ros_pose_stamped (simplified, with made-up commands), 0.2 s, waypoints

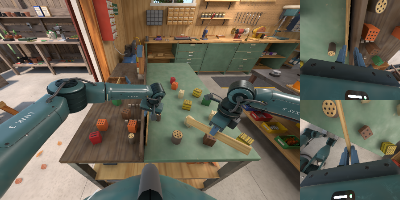R 377 -276 191, 0 0 -100, 65 -76 0, 7. L 529 11 128, 23 19 -96, 17 96 23, 23. Base. Head 0 40. Camera 114 0 589, 77 0 -64, 0 -100 0
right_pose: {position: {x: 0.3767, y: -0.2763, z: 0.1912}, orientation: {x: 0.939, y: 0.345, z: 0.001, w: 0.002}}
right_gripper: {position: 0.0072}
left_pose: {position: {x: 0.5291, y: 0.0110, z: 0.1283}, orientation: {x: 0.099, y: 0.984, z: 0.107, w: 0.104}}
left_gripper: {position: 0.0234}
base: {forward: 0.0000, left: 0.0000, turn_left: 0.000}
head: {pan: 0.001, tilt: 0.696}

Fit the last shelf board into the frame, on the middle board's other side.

right_pose: {position: {x: 0.3776, y: -0.2768, z: 0.1913}, orientation: {x: 0.940, y: 0.342, z: 0.005, w: 0.003}}
right_gripper: {position: 0.0003}
left_pose: {position: {x: 0.5294, y: 0.0111, z: 0.1293}, orientation: {x: 0.178, y: 0.973, z: 0.106, w: 0.098}}
base: {forward: -0.0001, left: 0.0001, turn_left: 0.000}
